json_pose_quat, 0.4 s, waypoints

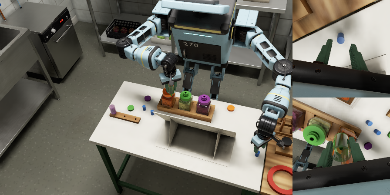R 446 -71 216, 0 0 -100, 59 -80 0, 35. L 595 453 76, 0 1 -100, 80 -60 -1, 39. Base. Camera 1487 336 1410, -59 -32 -74, -37 92 -11
{"right": {"position": [0.446, -0.071, 0.216], "rotation": [0.003, 0.950, 0.313, 0.000], "gripper": 0.035}, "left": {"position": [0.595, 0.453, 0.076], "rotation": [0.003, -0.896, -0.445, -0.001], "gripper": 0.039}, "base": [0.000, 0.000, 0.000]}

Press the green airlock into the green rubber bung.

{"right": {"position": [0.402, 0.000, 0.240], "rotation": [0.001, 0.950, 0.314, 0.000], "gripper": 0.025}}
